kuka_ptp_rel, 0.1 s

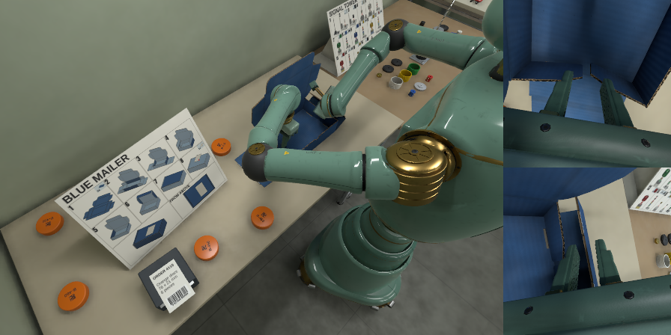R joints 91 4 -118 96 102 -134 136, 478 -101 102, 52 -58 -63, 2 -73 68, 22. L joints 76 35 -88 98 102 -99 6, 466 150 69, 0 0 -100, -100 -3 0, 36. Torso joints 338. Base. Camera 55 664 868, 41 -37 -83, -67 -75 1

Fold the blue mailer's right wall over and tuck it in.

R: PTP_REL {A1 0.25, A2 2.32, A3 2.80, A4 1.75, A5 0.02, A6 1.60, A7 -0.97}
L: PTP_REL {A1 -0.02, A2 0.07, A3 0.02, A4 0.05, A5 -0.02, A6 0.03, A7 -0.03}
L: GRIP(36.4)
